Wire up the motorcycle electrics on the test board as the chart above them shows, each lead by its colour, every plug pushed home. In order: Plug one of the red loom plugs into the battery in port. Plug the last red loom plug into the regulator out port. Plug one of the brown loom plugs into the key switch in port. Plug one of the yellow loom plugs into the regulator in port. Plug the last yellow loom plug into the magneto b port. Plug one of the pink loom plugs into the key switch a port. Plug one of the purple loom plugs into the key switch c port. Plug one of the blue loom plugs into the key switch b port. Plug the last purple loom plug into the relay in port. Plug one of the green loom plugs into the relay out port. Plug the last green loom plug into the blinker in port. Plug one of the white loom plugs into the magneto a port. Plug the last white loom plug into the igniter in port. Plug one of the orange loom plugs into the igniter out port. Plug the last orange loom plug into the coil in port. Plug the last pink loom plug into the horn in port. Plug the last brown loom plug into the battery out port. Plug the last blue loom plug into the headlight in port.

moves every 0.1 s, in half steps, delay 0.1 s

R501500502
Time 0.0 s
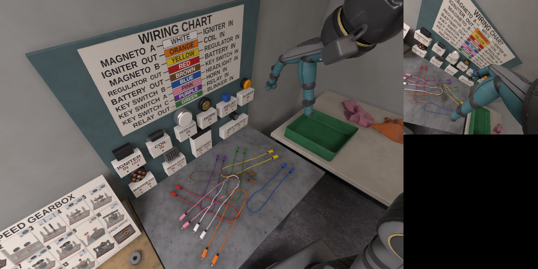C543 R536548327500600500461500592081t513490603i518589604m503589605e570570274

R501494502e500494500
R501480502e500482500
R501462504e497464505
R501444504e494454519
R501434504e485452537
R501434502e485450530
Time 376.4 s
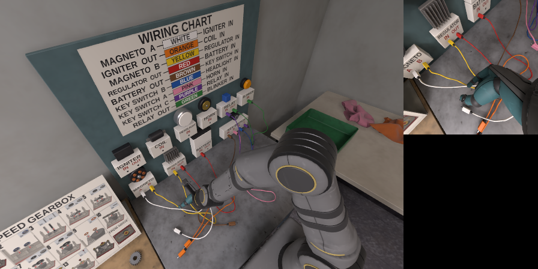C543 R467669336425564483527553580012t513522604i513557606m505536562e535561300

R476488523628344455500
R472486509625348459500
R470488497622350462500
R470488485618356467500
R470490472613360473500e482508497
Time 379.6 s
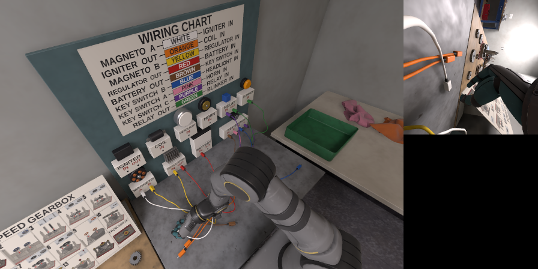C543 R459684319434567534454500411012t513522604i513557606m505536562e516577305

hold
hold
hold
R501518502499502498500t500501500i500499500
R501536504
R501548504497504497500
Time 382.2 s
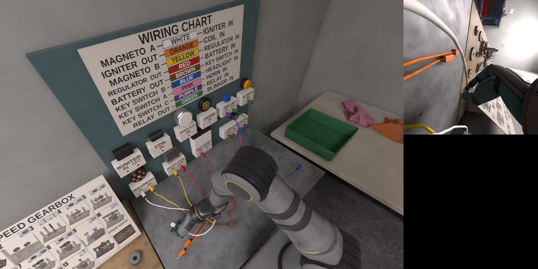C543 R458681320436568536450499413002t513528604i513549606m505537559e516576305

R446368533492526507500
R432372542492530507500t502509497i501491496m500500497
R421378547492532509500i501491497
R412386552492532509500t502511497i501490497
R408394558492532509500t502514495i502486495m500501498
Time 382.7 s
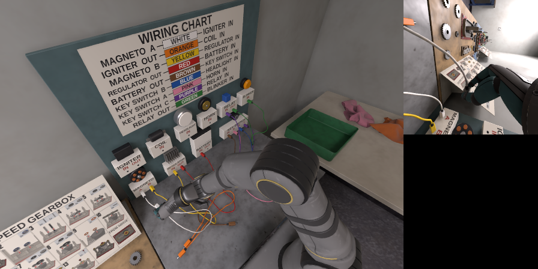C543 R446655328441567545435493424002t513528604i514549605m506537555e528564297

R406406565494528508500t502517494i503483493
R411424569496524508500t502518493i504481491
R422448570498518507500t502520492i503480490
R435468566497512505500t503521491i503478489m500500499e461530517
R451486556t503522491
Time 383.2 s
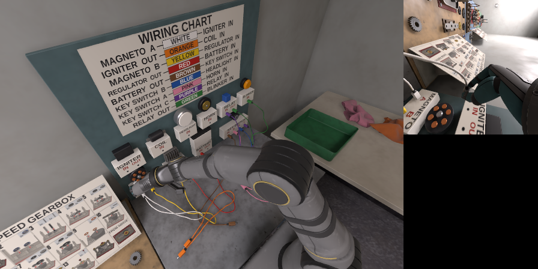C543 R429639341446566552423487437002t513528604i514548605m506538553e526565297

R467496540
Ri504479490
Rt503515494i503486494
R499500504t502508497i501492497
hold
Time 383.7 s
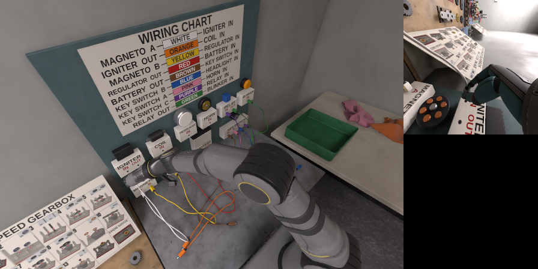C543 R423638347446566553422486439002t513528604i515548605m506538553e521569300

hold
Rt502510497i502490497
Rt502512497i502489496
Ri502488496
Rt501512496
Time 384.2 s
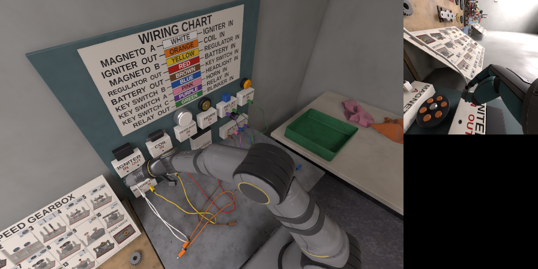C543 R423639348446566553422486439002t513528604i514549605m506538552e521569300

hold
hold
Rt501510497i502489496
hold
Rt501509497
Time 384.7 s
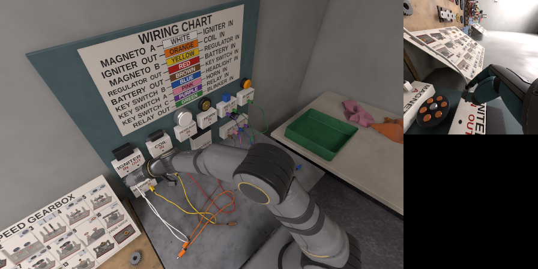C543 R423639348446566553422486439002t513528604i514549606m506538552e521569300

R501500502i501490496
R497502505
R494504508
R491502511t501511496i502489496
R492500513t501512496
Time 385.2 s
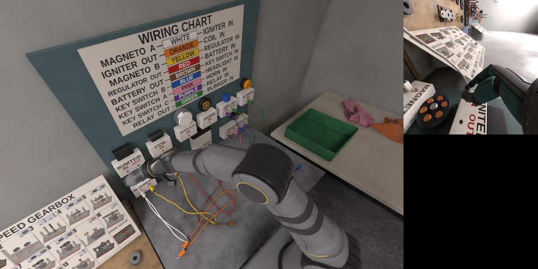C543 R422639348446566553422486439003t513528604i513548605m506538552e521570300

R492500513i502488496
R494500513t501512496
R493498511
R494498508
hold
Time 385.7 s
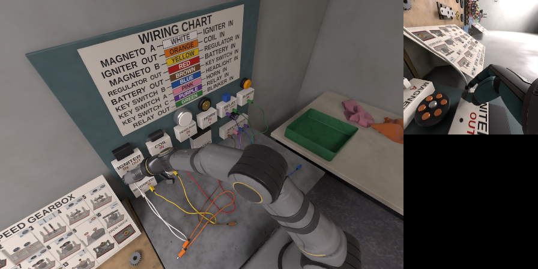C543 R421639350446566553422486439002t513528604i513549605m506538552e519572302

hold
Rt501515495i502485494
R501500504t501517494i503483493
Rt502519492i504481491
Rt502522491i504478489
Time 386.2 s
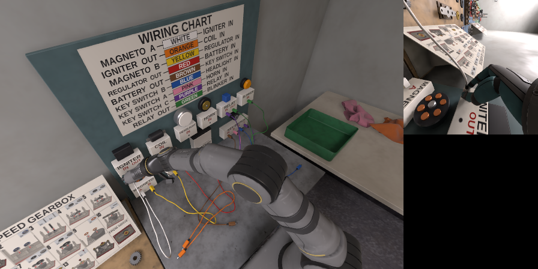C543 R420639350446566553422486439002t513529604i513548605m506538552e519572302

Rt503523490i505476488
Rt502523490
Ri504477489
Rt502522491i504478489
hold
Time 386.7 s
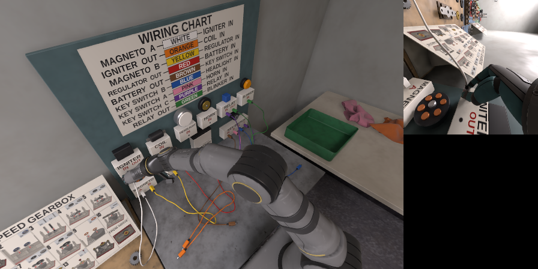C543 R420639350446566553422486439001t513529604i513548605m506538552e519572302

Rt502520492i504479490
Rt501519493i503480491
Rt501518493i503481491
Ri503481492
hold
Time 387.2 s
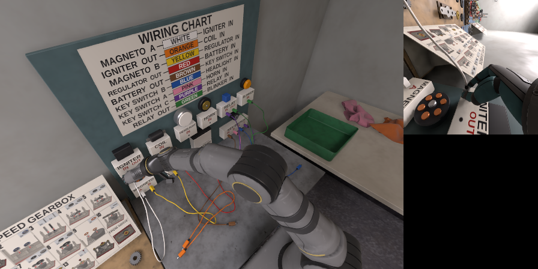C543 R420639351446566553422486439002t513529604i514548605m506538552e519572302

Ri502482492
hold
Rt502516494
Rt501511497i499488495
Rt501506498i498492497
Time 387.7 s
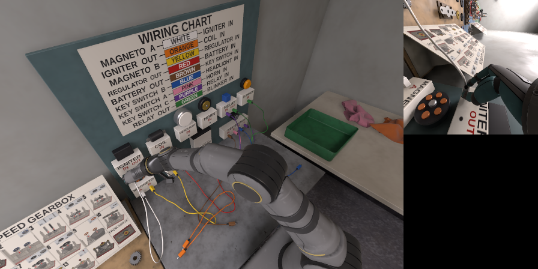C543 R421639351446566553422486439002t513529604i517548606m506538552e519572302

hold
R498498507t501509497i500491497
R496498512i501492497
R495498516t501511496i502490496
R494498521t501514495i503486494
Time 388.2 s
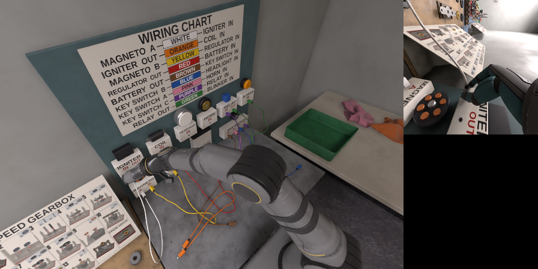C543 R420639351446566552422486438003t514528604i513549605m506538552e519572302

R494498521t501518493i503482492
R492500521t500521492i503478490
R494500519t500524490i503476488
R494500519t500526488i503473485
hold
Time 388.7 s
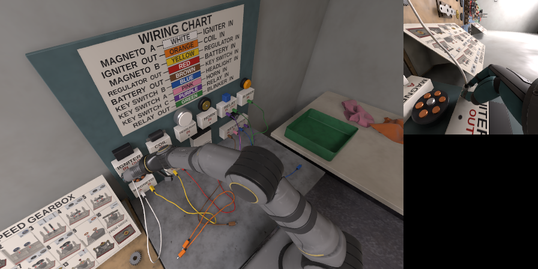C543 R419639353446566552423485438001t515529604i514548605m506538552e518574303

Rt501524489i505474487
Rt500524489i505475487
Rt500523490i505475488
Rt499521491i504476489
Ri504477489
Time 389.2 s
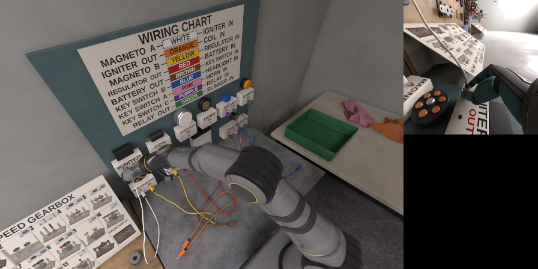C543 R419639353446566552423485438001t515529604i513549605m506538552e518574303

Rt499520492i504478490
R499500509t499510497i501488496
R501500502t499500500i499500500
R508494493t500499500i499501500
R516486486t500499500i500501500
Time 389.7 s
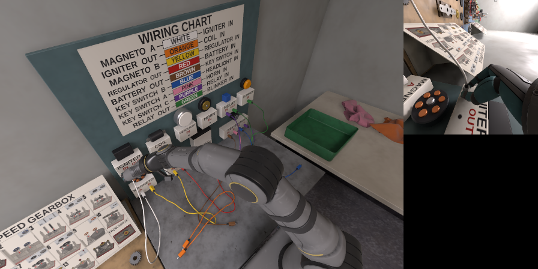C543 R419639353446566552422485439003t515528604i513550606m506538552e518574303

R530478471502496499500t500498499i500501499
R546472455499488498500t500498499i500502499
R562480439501474497500t499494500i499506499m500499504
R575496427500456494500t498496501m500499503
R580516423500442494500t498497501m500499506
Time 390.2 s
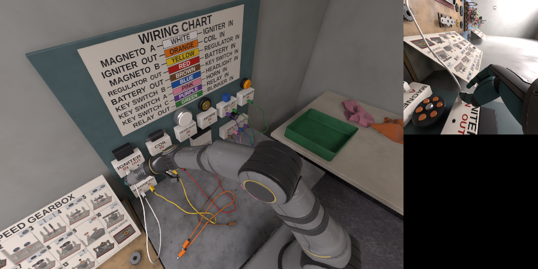C543 R426635345443566549427487433009t515524603i513554605m506537554e523568299

R580530423499432492500m500500504
R574540429501426489500
R567546436501424489500m500500502
R563550441503424489500m500500502
R560552444503424491500
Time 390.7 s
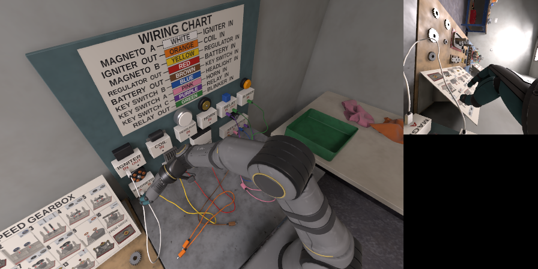C543 R440641329430569519465491407012t513522604i512558605m506536559e527565300

R556552446504424492500m500500502
R555556448504424492500
R553558449506424494500m500500502
R551562450506424494500
R551566445506424494500
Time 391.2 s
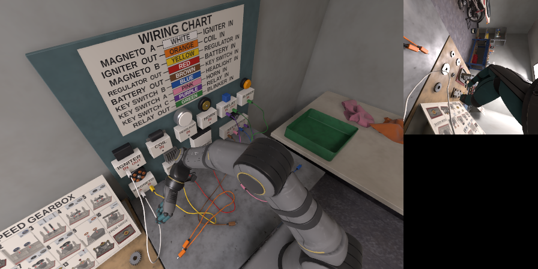C543 R451652317433572486516495401012t513522604i512558605m506536562e522571305

R551574445507426496500
R551584443507428496500
R549598444508432497500
R543604452508446497500
R531604467506466498500
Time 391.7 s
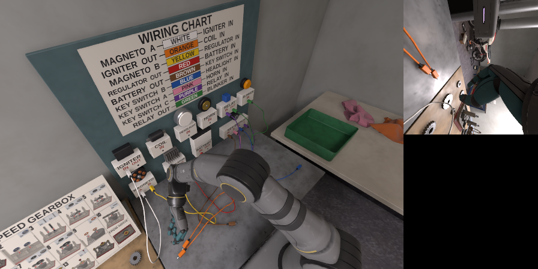C543 R461669304449576459561499421012t513522604i512558605m506536562e514579306

R519590481
R510570492
R506546498
R502524499
hold
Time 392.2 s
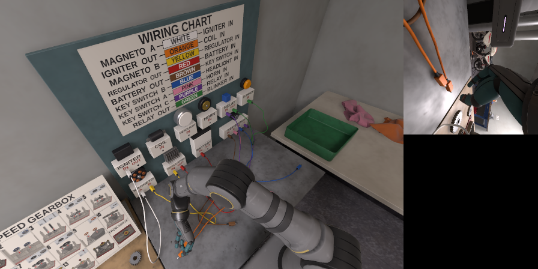C543 R464685301454577455569500428012t513522604i512558605m506536562e508588307

hold
R501500502
hold
R503502501i500499500
R503516503t500503500i501498500
R503534503t501510498i502491498m500500498
R503544503499500503500t500501500i501500500m499501500
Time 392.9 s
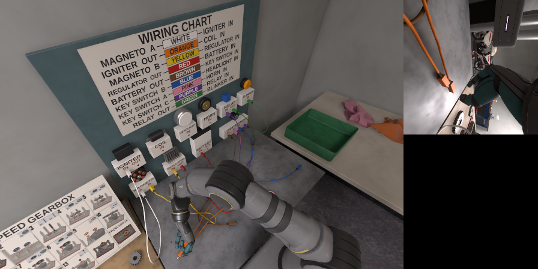C543 R464686301454577456569500428011t513523604i513557605m506536562e507590307

R503546503t500507498i500493498m500500499
R503538501t499495501i499503501m500500501
R503530501500500500500m500500501
R503518501
hold
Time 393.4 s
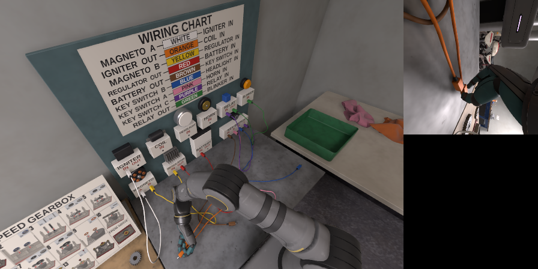C543 R465695301453576455569500428007t513526604i513554605m506536562e505596309

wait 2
Rt501503500i500499500
Rt500505500i500497500
hold
Rt500505500i500496500
Rt500504500i500496500
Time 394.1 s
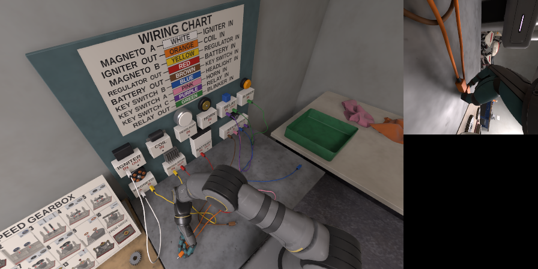C543 R465696301453576455569500428006t512527604i513554605m505537562e505597309

R500488500i500496500
R500472500t501504499i501496499
R501446502t502514495i502487495m500500498
R499424503500504500500t502515494i502486494m500500497
R490406508499520498500t501511496i501490496
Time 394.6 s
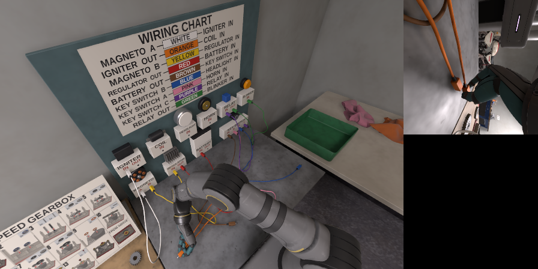C543 R465692301453576455569500428002t512529604i513551605m505537562e506594309

R477396512497538499500m500500497
R465398520495556497500t501511496i502489496m500500497
R458404526493566498500t501512496
R454414534493570498500m500500497
R454422540493572498500
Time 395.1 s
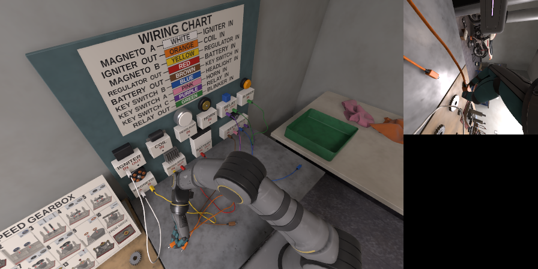C543 R460673304444576468548498412001t513530604i513551605m505537558e513580306

R454428547493572498500m500500497
R456432552493572498500
R457434561494570500500m500500498
R459436566494570502500
R461438572492572503500
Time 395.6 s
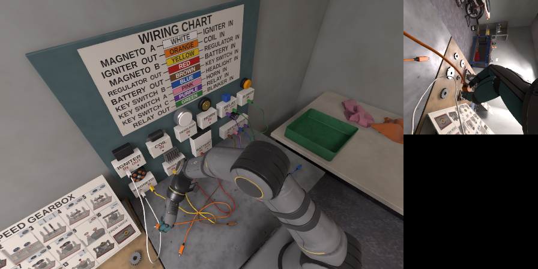C543 R450658314436577495500494400001t512530604i513551605m505537554e521571303

R462440576492572503500t502515495i502486495m500501499
R462440584494572502500t503517493i503483493
R462440590495572504500t503520492i504481492
R461442597495572504500t503522490i504478490
R458446602496568506500t503525488i505476488
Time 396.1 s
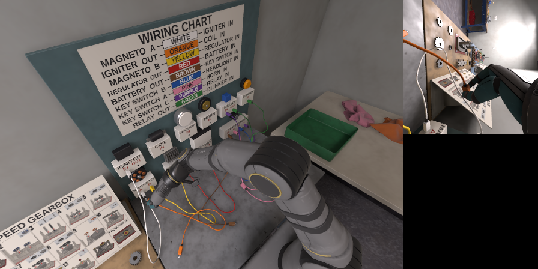C543 R442646331440576523453489413001t513531604i513551605m506538553e527566300

R457458600497558503500t504526487i505475487
R457470594499546503500
R460484576501530502500
R464494558
R478500535
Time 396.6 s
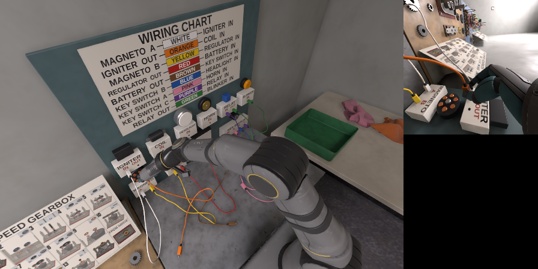C543 R434638351451576543423486437000t512531604i513550605m506538553e525567301

hold
Rt503522490i504478490
Rt502514494i502485494m500500499
Rt502509497i502489497
R500500500
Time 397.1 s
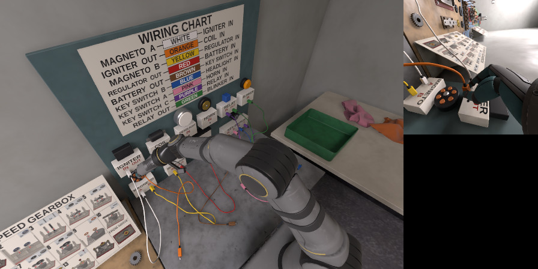C543 R432638355452576544422486439001t512531604i513551605m506538553e523569303

Ri502489496
Rm500500501
hold
R501498502i501491497
Rt501512496i501490497
